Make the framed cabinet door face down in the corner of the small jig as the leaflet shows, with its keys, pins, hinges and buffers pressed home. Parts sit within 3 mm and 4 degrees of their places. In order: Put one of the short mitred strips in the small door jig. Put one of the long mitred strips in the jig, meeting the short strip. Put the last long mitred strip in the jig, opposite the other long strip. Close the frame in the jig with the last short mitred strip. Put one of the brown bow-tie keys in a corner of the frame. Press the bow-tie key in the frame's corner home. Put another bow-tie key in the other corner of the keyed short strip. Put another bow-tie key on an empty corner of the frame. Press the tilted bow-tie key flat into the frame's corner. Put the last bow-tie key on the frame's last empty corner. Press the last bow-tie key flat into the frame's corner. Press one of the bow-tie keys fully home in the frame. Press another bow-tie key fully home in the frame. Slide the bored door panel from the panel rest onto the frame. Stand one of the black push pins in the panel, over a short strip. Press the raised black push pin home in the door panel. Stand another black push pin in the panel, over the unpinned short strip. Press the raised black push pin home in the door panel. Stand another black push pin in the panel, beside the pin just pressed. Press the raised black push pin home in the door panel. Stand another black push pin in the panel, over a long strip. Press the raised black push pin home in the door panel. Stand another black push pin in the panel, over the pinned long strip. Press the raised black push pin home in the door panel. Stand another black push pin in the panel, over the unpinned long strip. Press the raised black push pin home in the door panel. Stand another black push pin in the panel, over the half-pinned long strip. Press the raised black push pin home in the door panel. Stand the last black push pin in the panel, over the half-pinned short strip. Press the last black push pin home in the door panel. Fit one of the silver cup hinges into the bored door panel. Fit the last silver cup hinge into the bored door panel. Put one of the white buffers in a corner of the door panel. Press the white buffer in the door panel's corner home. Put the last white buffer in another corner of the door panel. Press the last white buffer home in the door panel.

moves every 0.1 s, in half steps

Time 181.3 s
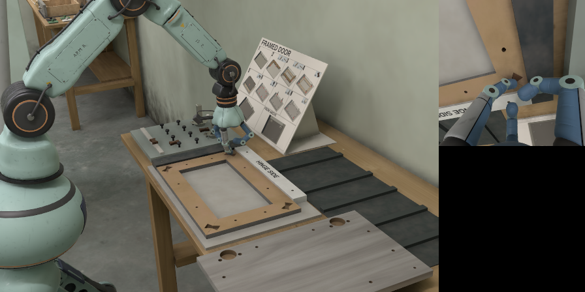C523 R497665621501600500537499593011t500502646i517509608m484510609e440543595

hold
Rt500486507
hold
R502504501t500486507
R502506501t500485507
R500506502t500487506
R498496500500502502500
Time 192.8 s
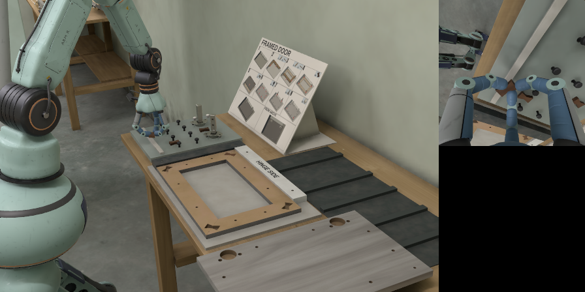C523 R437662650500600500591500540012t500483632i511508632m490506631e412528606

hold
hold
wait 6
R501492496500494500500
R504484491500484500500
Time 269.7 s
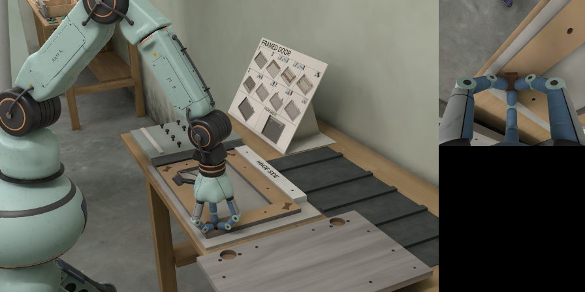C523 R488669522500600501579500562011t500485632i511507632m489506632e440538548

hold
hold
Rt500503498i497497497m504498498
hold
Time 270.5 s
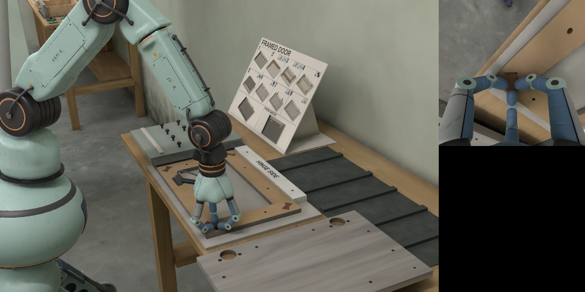C523 R488669522500600501579500562013t500484632i513507632m489506632e440538548

Rt500495500i504503500m495502500
Rm496502500
Rt500497500
Rt500498500
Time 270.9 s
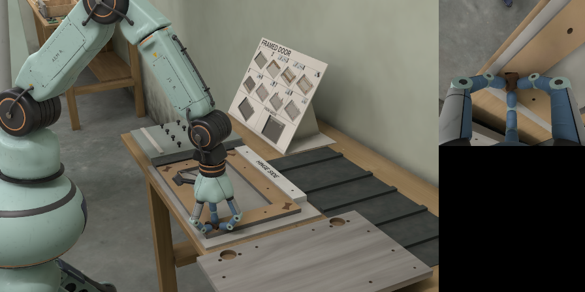C523 R488669522500600501579500562022t500479632i516509632m485508632e440538548

hold
hold
hold
hold
hold
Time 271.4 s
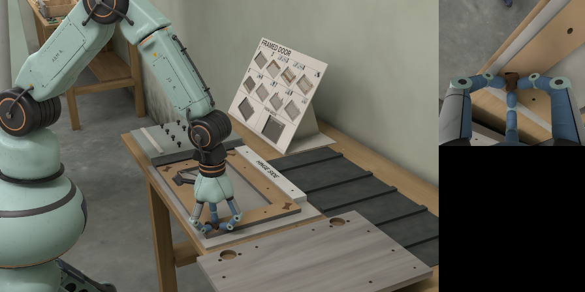C523 R488669522500600501579500562022t500479632i516509632m485508632e440538548

Ri501500500
hold
hold
Rm499500500
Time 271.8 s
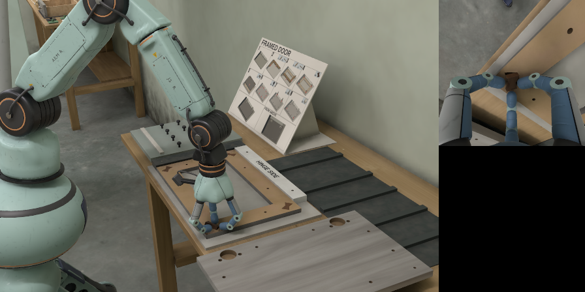C523 R488669522500600501579500562022t500479632i516509632m485508632e440538548

hold
hold
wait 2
R502494500
R502488500
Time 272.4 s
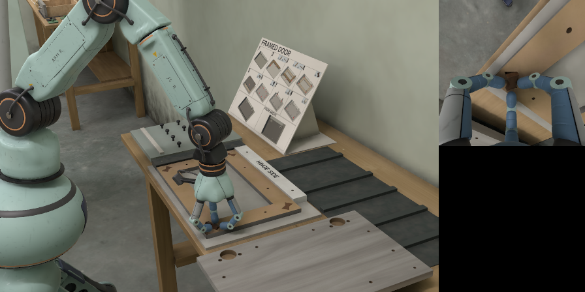C523 R488668522500600501579500562023t500479632i517509632m484508632e440538548

R500484500t500502500m499501500
R498480500
R498480500m499501501
R500480500t500500501
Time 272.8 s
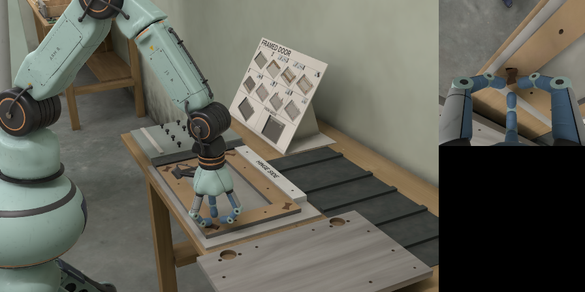C523 R488664522500600501579500562023t500480632i517509632m483509632e438536549

R496480501
R492480500m500501500
R488482501
R486482501
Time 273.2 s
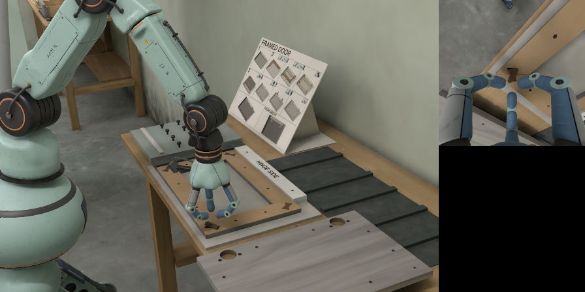C523 R486660522500600501579500562023t500480633i517509632m483510633e435533550

R486484501
R486488501
R488492503
R492494502
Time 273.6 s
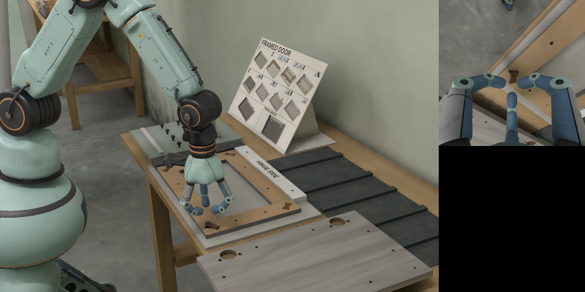C523 R483657523500600501579500562023t500480633i517509632m483510633e432531551

R494498500
R498500499
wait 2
Rt500501500i501500501
Rt500509503i497499503m503498502
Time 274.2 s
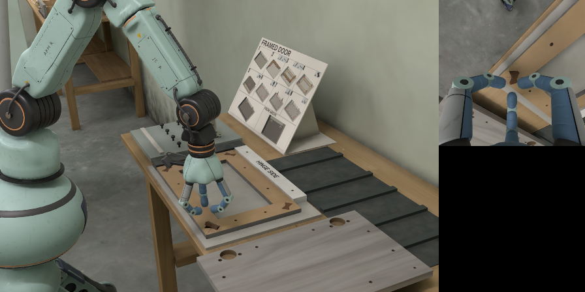C523 R483657522500600501579500562023t500480633i517509632m483510633e432530551

Rt500525507i498501514m500499514
Rt500540503i498503520m498501521
Rt500541495i501505518m501499518
Rt500528491i496501508
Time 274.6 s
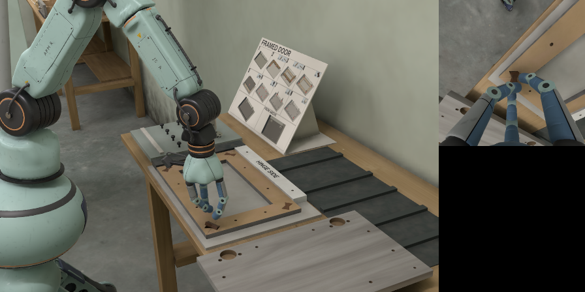C523 R483657522500600501579500562027t500518639i518514653m480512654e432530551

hold
Ri495498500
Rt500499501i496497497m504497496
Rt500488508i496495486m507496485
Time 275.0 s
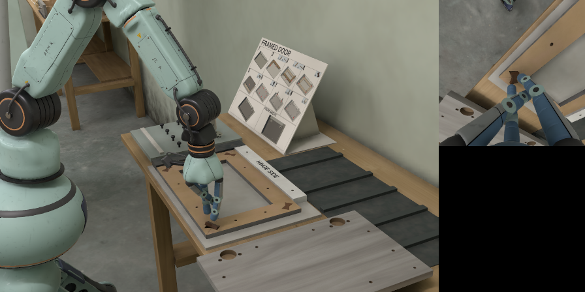C523 R483657522500600501579500562027t500531632i512512655m486508655e432530551

Rt500477513i499495468m503499467
Rt500474512i507500460m494504460
Rt500483507i509503469m491506469
Rt500486507
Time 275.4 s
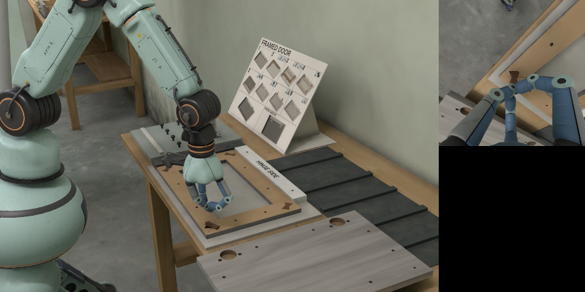C523 R483657522500600501579500562011t500509644i514507616m486507615e432530551

Rt500491504i503503497m497503497
Rt500494502i501501497m499501498
Rt500496501
hold
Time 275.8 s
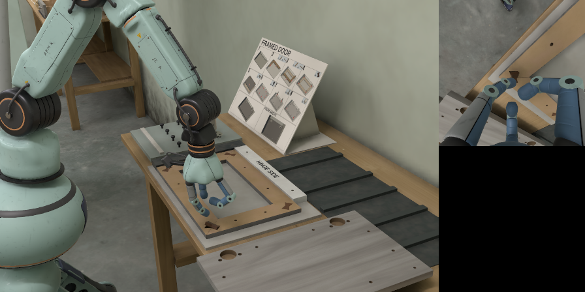C523 R483657522500600501579500562009t500500647i516509608m484509609e432530551

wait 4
R500502500
hold
R500506500
R500508500
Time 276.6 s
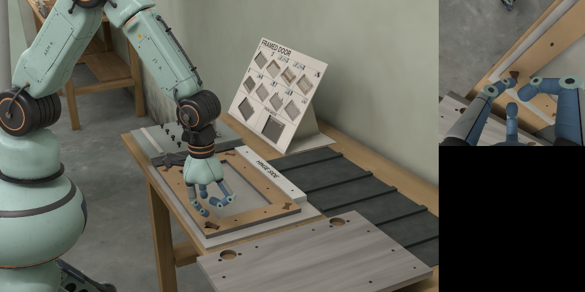C523 R483658522500600501579500562009t500500647i516509608m484509608e432531551

R500508500
R500506500
R500506500
R500508500
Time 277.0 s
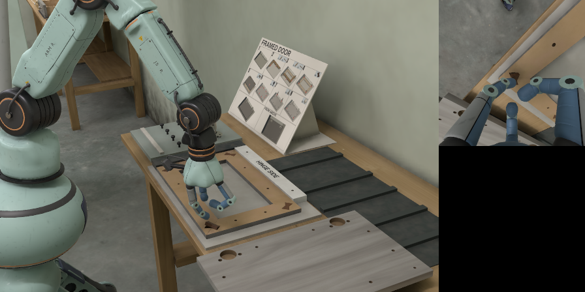C523 R483659522500600501579500562009t500500647i516509608m484509608e433531550

R500508500
R500508500
R500508500
R500508500
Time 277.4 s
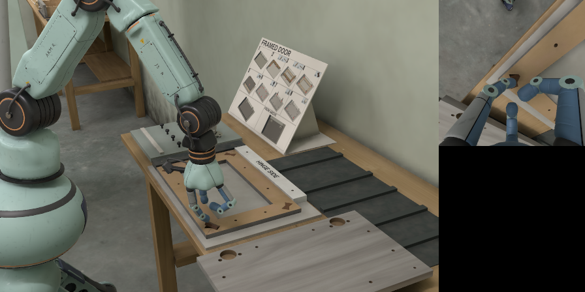C523 R483661522500600501579500562009t500500647i516509608m484509608e434532550

R500508500
R500508500
R500508500
R500508500
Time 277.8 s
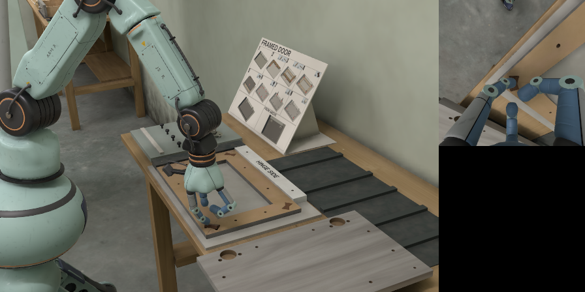C523 R483663522500600501579500562009t500500647i516509608m484509608e435533549

R502508500
R502508500
R500500500
hold
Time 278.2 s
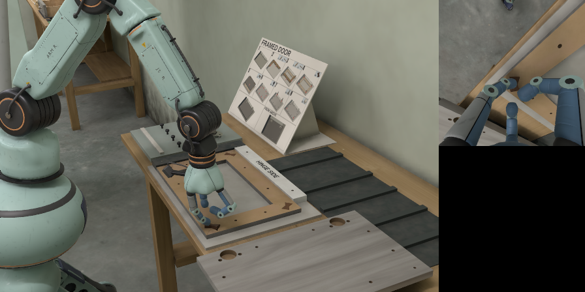C523 R483663522500600501579500562010t500501646i516509608m484509608e435533549

Rt500498501
hold
hold
Rt500498501
R502500500
hold
Rt500498501
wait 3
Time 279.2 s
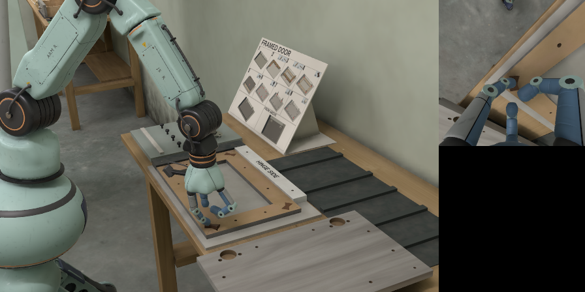C523 R483663522500600501579500562009t500500647i516509608m484509608e435533549

R500502500
R500504500
R500504500t500499501
R500504500
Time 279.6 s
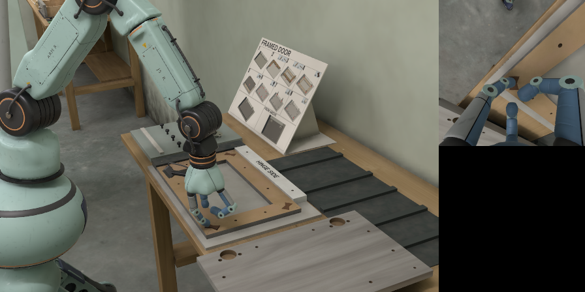C523 R483664522500600501579500562010t500499647i516509608m484509608e435534549

Rt500501500
R500504500
R500504500t500501499
R500504500
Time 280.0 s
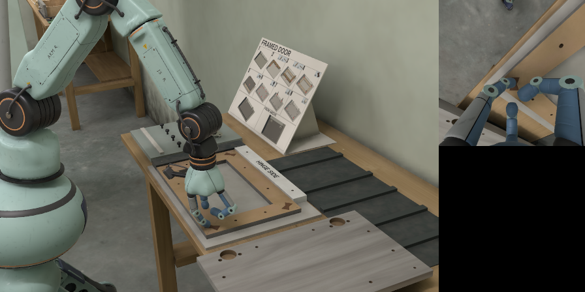C523 R483664522500600501579500562009t500500647i516509608m484509608e436534549

R500506500
R500506502
R500506502
hold
Rt500499501
hold
R500504502
Rt500498502
R500506502
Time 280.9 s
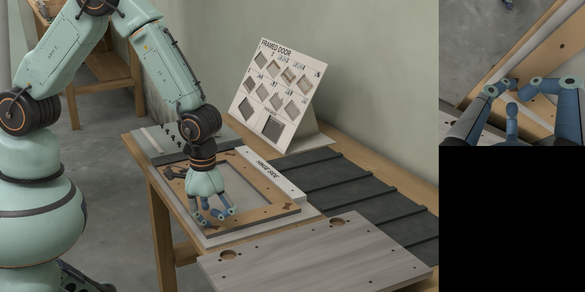C523 R483665523500600501579500562010t500502646i516509608m484509608e436534549

Rt500497502
R500506502500500502500
Rt500496502
R500504502
hold
R500506502t500496502
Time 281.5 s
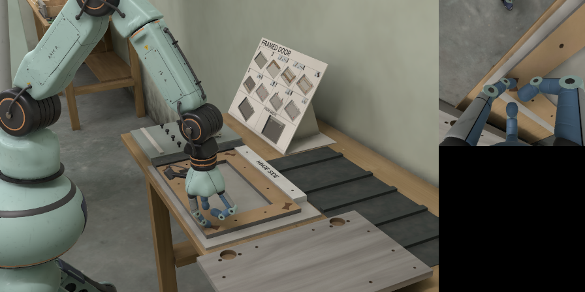C523 R483665523499600501579500561010t500501646i516509608m484509608e436535549

hold
hold
Rt500496503
hold
hold
hold
Rt500495502
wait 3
R500500500t500495503
R500498500
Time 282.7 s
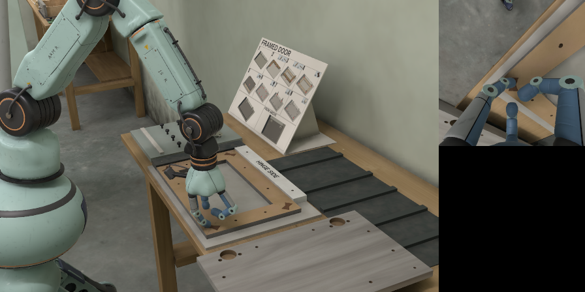C523 R483665523499600501579500562010t500499647i516509608m484509608e436534549

R500496500
R501496498t500497502
R503496497t500499501
R506498499t500503499
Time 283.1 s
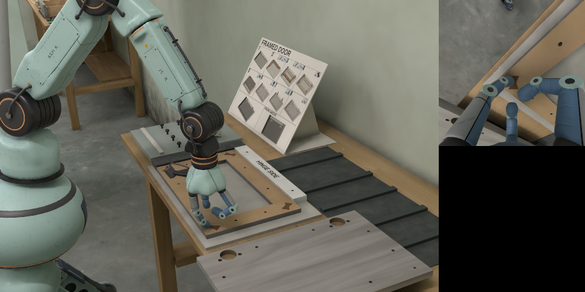C523 R484664522499600501579500562012t500496649i516509608m484509608e436534549

R508500498t500504498
R508502498t500503498
R508500498
R506500499t500501499
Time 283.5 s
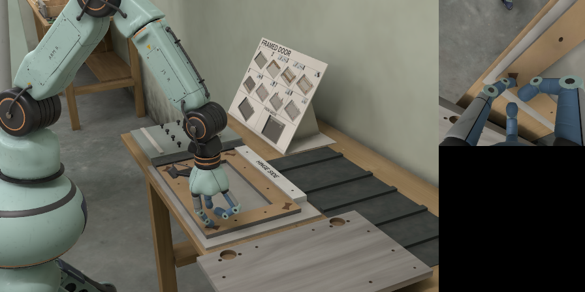C523 R485664522499600501579500562009t500500647i516509608m484509608e437535549

hold
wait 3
R500502502
R500504502
R500506500
